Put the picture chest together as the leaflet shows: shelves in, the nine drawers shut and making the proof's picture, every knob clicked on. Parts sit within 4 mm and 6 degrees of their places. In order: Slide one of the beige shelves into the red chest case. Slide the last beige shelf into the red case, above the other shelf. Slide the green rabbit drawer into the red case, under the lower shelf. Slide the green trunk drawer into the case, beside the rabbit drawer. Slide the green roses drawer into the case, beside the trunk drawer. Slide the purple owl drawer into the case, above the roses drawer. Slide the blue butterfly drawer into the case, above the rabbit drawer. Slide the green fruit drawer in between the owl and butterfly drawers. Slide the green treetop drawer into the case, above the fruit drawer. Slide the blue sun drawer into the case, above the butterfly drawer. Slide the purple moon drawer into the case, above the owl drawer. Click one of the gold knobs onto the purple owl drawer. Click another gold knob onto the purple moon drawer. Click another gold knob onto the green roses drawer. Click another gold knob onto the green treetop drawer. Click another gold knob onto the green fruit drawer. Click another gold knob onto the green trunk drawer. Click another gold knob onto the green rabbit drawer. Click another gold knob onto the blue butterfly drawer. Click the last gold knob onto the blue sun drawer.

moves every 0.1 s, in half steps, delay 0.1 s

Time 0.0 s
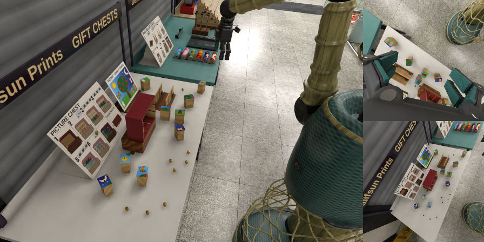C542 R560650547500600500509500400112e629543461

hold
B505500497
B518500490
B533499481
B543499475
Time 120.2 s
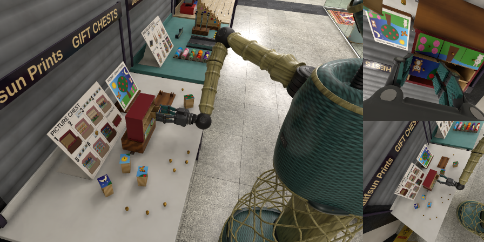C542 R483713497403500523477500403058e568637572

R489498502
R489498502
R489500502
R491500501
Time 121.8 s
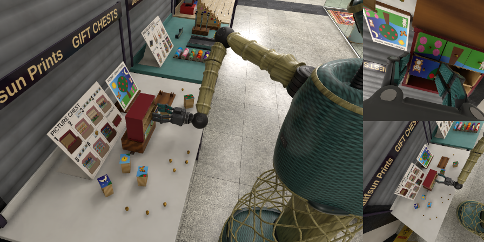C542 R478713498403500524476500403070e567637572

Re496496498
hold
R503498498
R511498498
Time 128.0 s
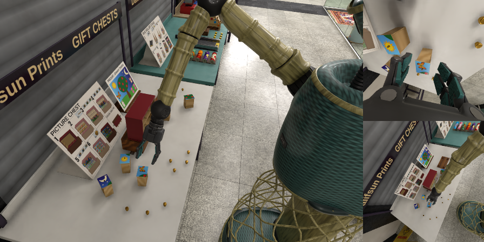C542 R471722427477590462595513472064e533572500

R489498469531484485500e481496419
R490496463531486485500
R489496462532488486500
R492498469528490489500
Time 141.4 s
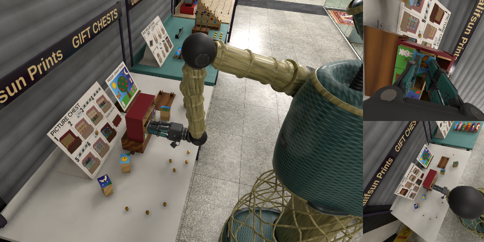C542 R475713468403499523501400500020e518595437

R496500501
R494500502
R491500501
R491500501
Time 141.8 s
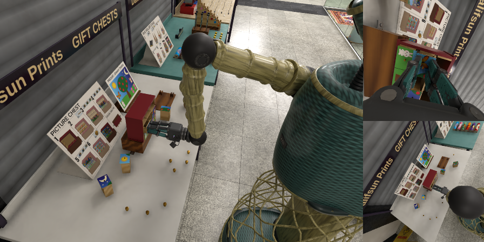C542 R474713468403499523501400500020e518595438

R491500501
R491500501
R492500503
R492498503
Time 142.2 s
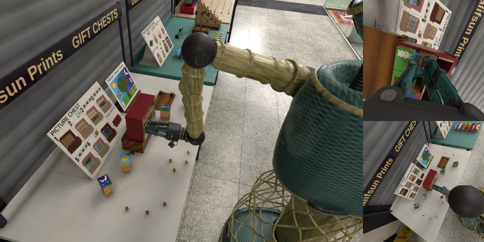C542 R472713469403499523501400500020e518595438

R491498501
R491500501
R500500500
hold
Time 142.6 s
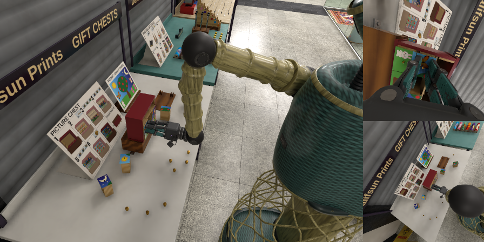C542 R471713469403500523500400500020e518595439

hold
hold
hold
hold
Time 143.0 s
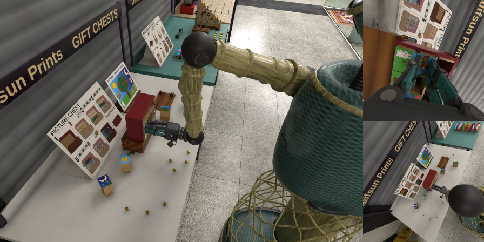C542 R471713469403500523500400500020e518595439

R521500496499502498500
R543498496497504492505
R550496515492506484500
R550496539485510477507e516444542
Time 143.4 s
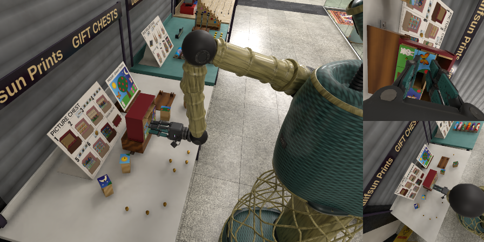C542 R477713469403504525496400502025e519593439

R550496558481514474500
R550492568480516473506
R547492572480516473500e532426577
R546492573481516474505
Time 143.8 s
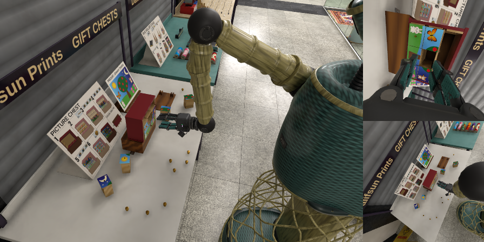C542 R488712482409527533478404517038e523580452

R543494577479518475500
R539494577479520475504e547432586
R534494578479520475500
R532494575477520477505e558438584
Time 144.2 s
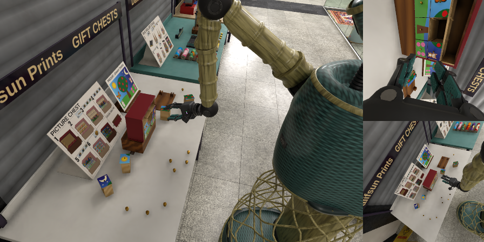C542 R497711499421548538465413536048e531565470

R533498576476520478500
R533498576476518478505e564450582
R531498576477518479500
R528498572477518479503
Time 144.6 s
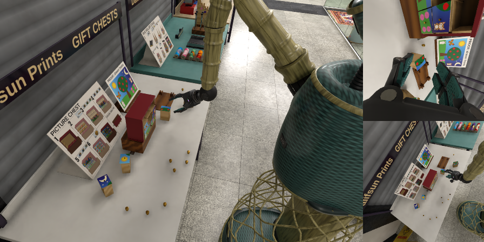C542 R504710516436567538458428556058e545553490

R527500571476518478500
R528500572476518478500
R527504573476518478500
R527506571477516477500
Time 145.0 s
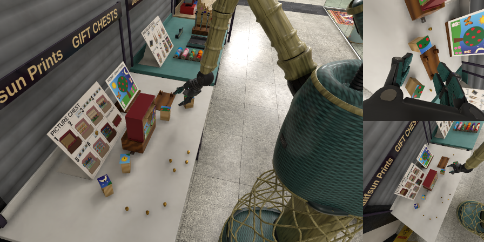C542 R509711530451580533457445571061e559546507

R527510571477516477500
R526510569477516477500
R528512568477516477500
R530516567476514475500
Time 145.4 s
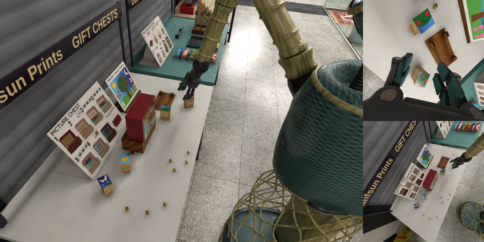C542 R516713548471594520459469586061e566545516

R532522563478512474500
R530524557481512474500e472534516
R523524542485510477500
R516522528488508482500
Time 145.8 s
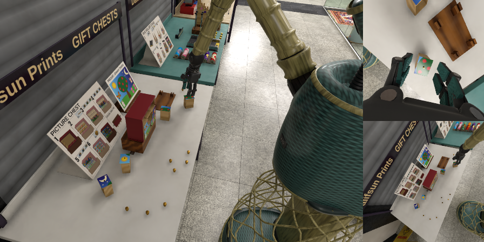C542 R523718561491599506464491593061e564550521

R510518515491506487500
R506516506495502492500
R504510499
hold
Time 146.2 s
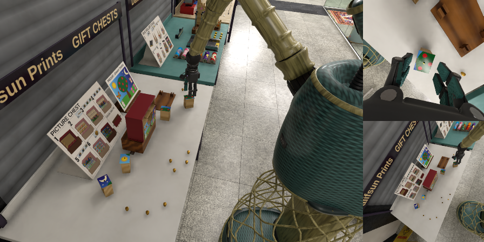C542 R525722564500600499466501594061e558556523

hold
R499498498
hold
hold
